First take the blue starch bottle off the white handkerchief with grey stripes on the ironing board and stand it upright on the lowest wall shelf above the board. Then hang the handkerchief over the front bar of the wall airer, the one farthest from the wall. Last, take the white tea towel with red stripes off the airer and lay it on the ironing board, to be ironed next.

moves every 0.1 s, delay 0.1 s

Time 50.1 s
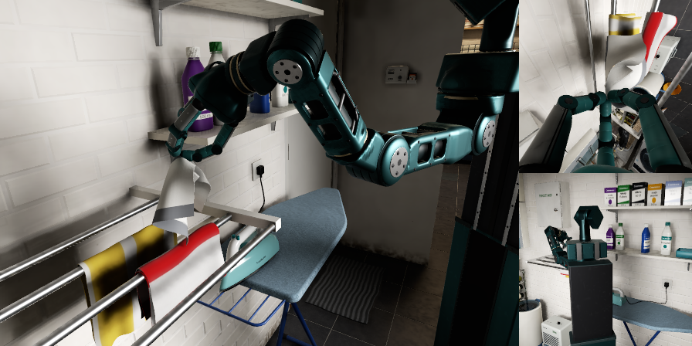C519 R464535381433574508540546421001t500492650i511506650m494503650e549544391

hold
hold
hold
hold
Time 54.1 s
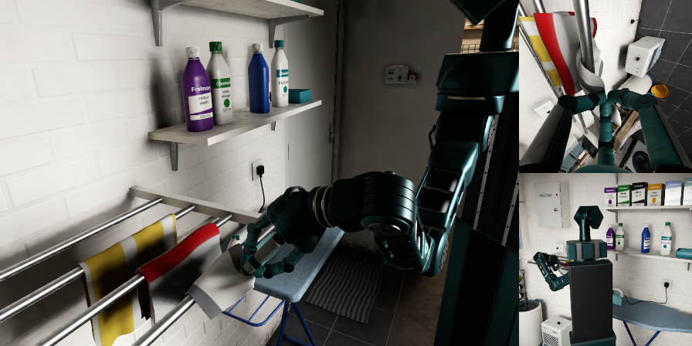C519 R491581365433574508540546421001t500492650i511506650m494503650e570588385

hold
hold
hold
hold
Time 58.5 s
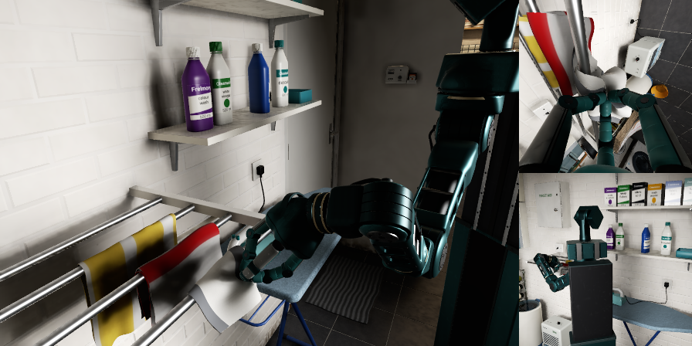C519 R491584365433574508540546421001t500492650i511506650m494503650e570589386

Rt500491501i504502501m492504502
Rt500486502i508505502m487507503
Ri509505503m487507503
Ri506504502
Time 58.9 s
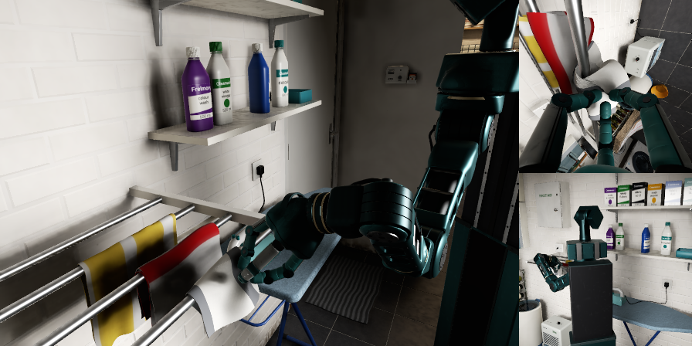C519 R491584365433574508540546421017t500482652i515509651m486508652e570589386

hold
hold
hold
hold
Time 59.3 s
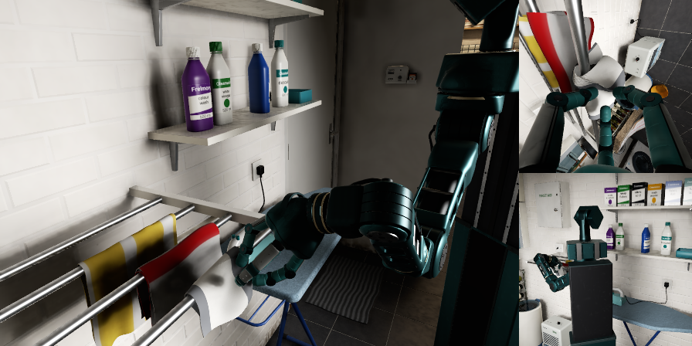C519 R491584365433574508540546421028t500478652i519511653m480511653e570589386

hold
hold
hold
hold
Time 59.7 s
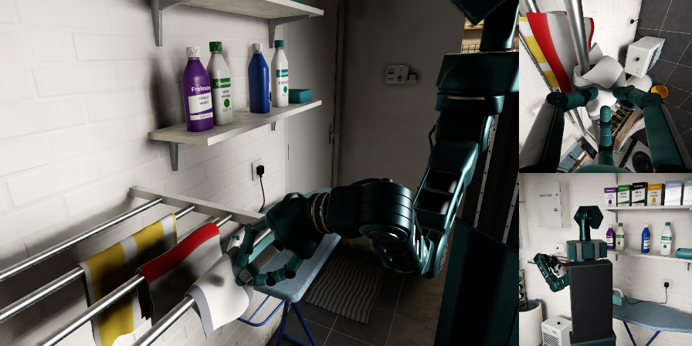C519 R491584365433574508540546421028t500478652i519511653m480511653e570589386

hold
hold
hold
hold
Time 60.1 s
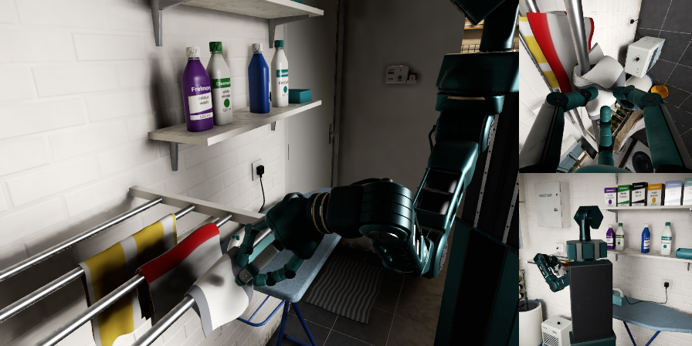C519 R491584365433574508540546421028t500478652i519511653m480511653e570589386

hold
R507491500t500498500i502501500m499501500
R514482500t500492500i507504500m494504500
R517477499t500487500i511507500m489506500
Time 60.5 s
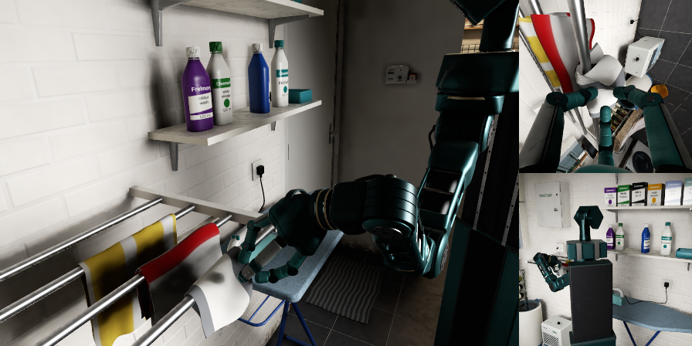C519 R493581365433574508540546421029t500477652i520511653m480512653e570589385

R514476500502499498500t500483500i515509500m485508500
R502475504506497495500t500485500i514508500m486508500
R488478508510494492500t500490500
R474482514512492490500
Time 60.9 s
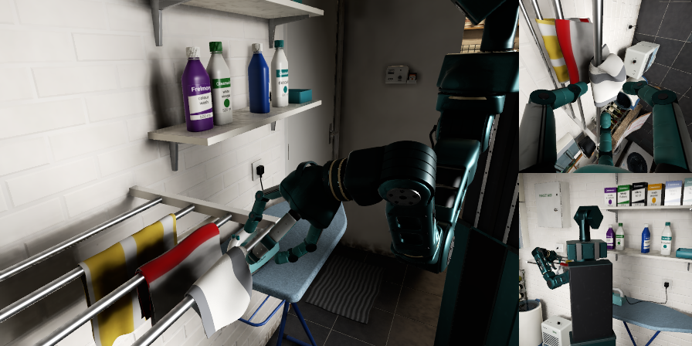C519 R496571365437577511546548425065t500459652i535520653m465520653e570584382

R464485519512492489500
R461490522513492489500
R461495523513491490500
R462503522512490490500
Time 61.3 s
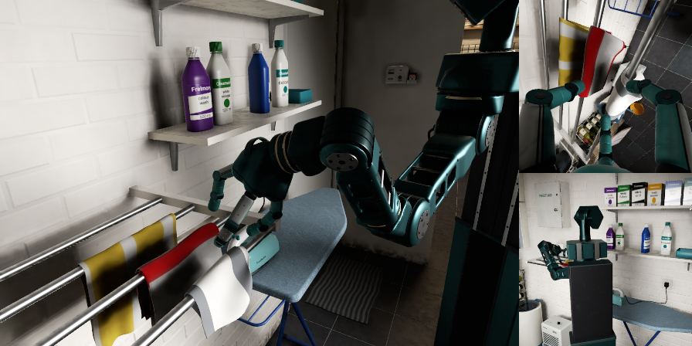C519 R481565374449584519562552441071t500456652i538522653m462522653e559572385

R465510520510491491500
R474516515507494494500
R483519509503497497500
R492513503
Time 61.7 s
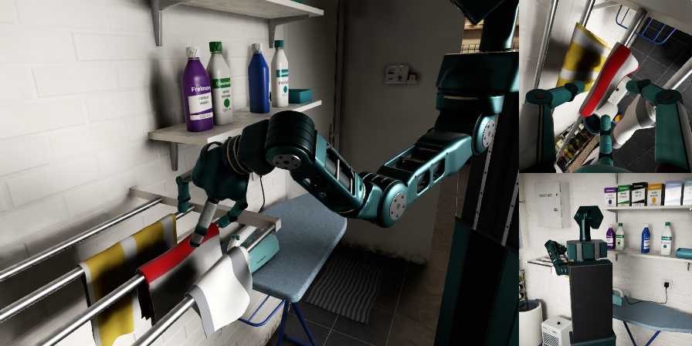C519 R469570383457587526574550456071t500456652i538522653m462522653e551565392

hold
hold
hold
R495507501t500503500i497498500m503498500
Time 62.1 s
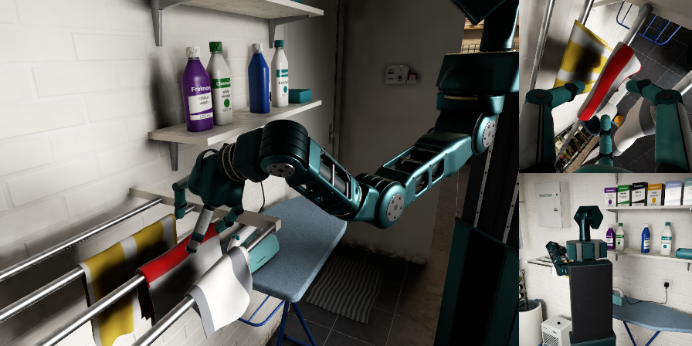C519 R467572383457587525575550456071t500456652i538522653m462522653e550566393

R490515501t500505500i495497500m505497500
R488519501
R487519500t500505500i495497500m505497500
R489517500t500505500i495497500m505497500
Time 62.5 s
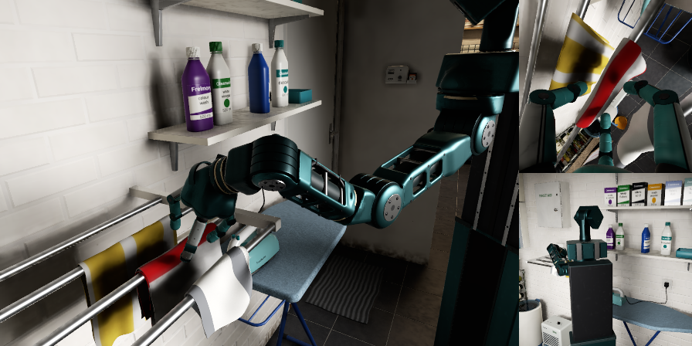C519 R463579383457587525575550456062t500460652i534520653m466520653e550567395

R491514501t500505500i495497500m505497500
R495508501t500505500i495497500m505497500
Rt500505500i495497500m505497500
Rt500505500i495497500m505497500
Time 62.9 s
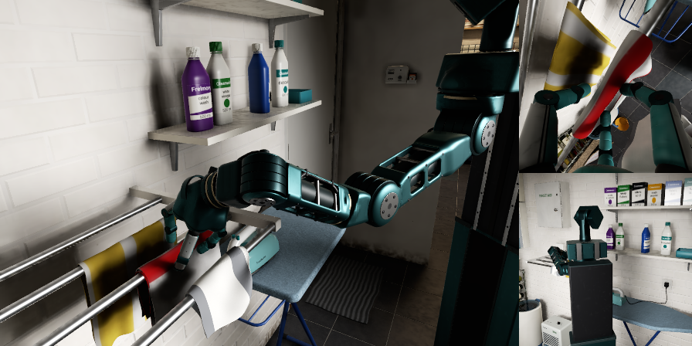C519 R460584384457587525575550456049t500466652i528516653m472516653e549567396

Rt500505500i495497500m505497500
Rt500505500i495497500m505497500
Rt500505500i495497500m505497500
Rt500505500i495497500m505497500
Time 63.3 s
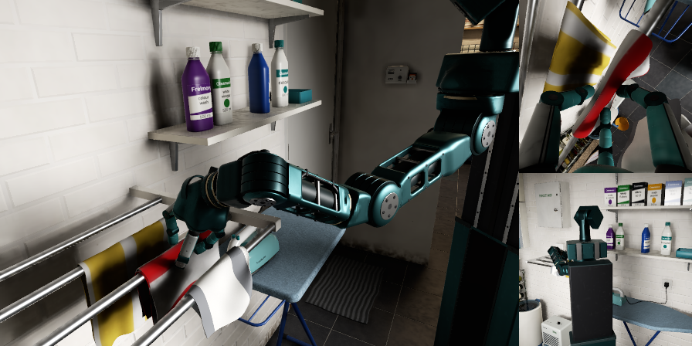C519 R460584384457587525575550456037t500473652i523513653m477513653e549567396

R500500500t500505500i495497500m505497500
Rt500505500i495497500m505497500
Rt500505500i495497500m506497500
Rt500506499i494497499m506497499
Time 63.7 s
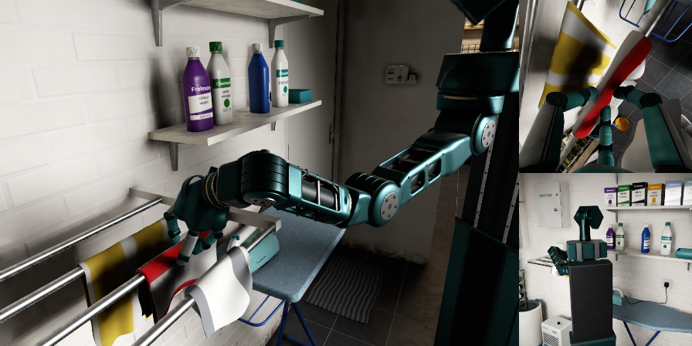C519 R460584384457587525575550456027t500477653i518511653m481511653e549567396

Rt500502499i494496499m507496499
Ri493496499m508496499
Rt500504498i497498498m504498498
Rt500508497i493496496m508496495
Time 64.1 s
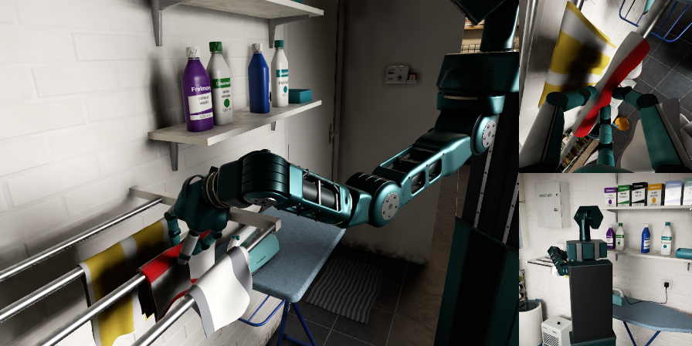C519 R461584383457587525575550456024t500475654i516509654m484509655e549567396

Rt500512496i489494494m512493493
Rt500514495i486492493m514492492
hold
hold
